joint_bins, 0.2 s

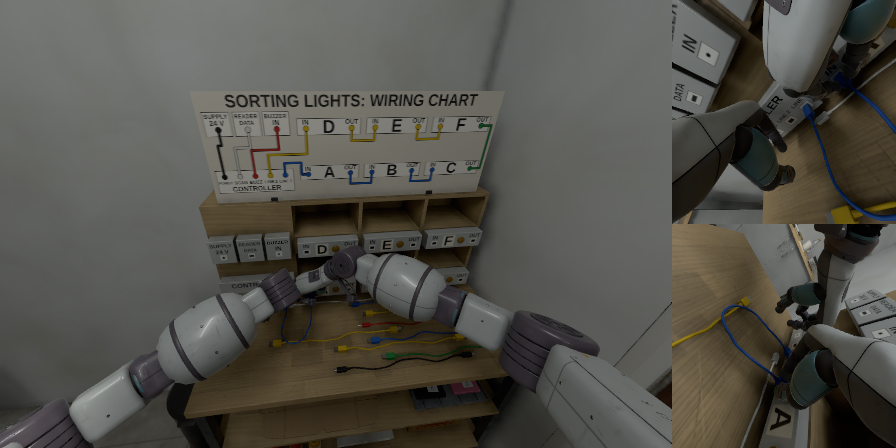R joints 74 23 -73 79 77 -43 -61, 799 91 60, 47 9 -88, -11 99 4, 0, tips 22 44 153, 25 73 155, 9 56 78. L joints 54 35 -54 102 5 -97 53, 725 234 61, -1 38 -92, -96 -26 -10, 14, tips 21 -34 153, 23 -82 155, 9 -54 92. Torso joints 540. Base. Head 0 29. Camera 158 0 695, 88 0 -48, 0 -100 0

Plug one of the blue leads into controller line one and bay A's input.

128 127 128 125 130 128 126 0 128 126 129 128 130 129 128 128 128 128 128 128 127 128 128 128 30 128 128 128 128 128 128 128 128 128 128 128 128 128 128 128
